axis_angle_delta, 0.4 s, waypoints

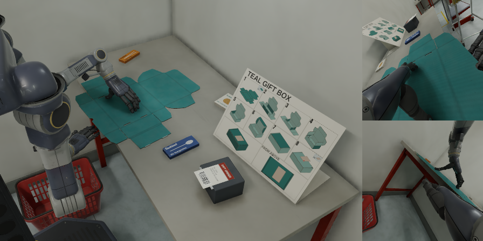R 255 155 707, 31 21 -93, 77 51 37, 29, tips 55 104 74, 26 141 100, 4 153 102, -18 145 97, -40 123 85. L 483 206 798, 0 -2 -100, -24 97 -2, 96, tips 15 37 106, 21 -130 107, 4 -131 108, -13 -131 104, -31 -125 83. Base. Camera -60 -914 1774, 47 59 -66, 78 -62 0

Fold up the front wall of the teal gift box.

right position: 1.2 0.7 -0.3; rotation: 0.26 0.49 0.83 0.1; gripper: 2.9; thumb: 0.0 0.0 0.0; index: 0.1 0.2 -0.3; middle: 0.0 -0.1 0.0; ring: 0.0 0.0 0.1; little: 0.1 0.0 0.1
left position: -0.1 0.0 -0.3; rotation: -0.90 -0.19 -0.39 0.1; thumb: 0.0 0.0 0.0; index: 0.0 0.0 0.0; middle: 0.0 -0.1 0.0; ring: 0.0 -0.1 0.0; little: 0.0 0.0 0.0
base: 0.0 0.0 0.0
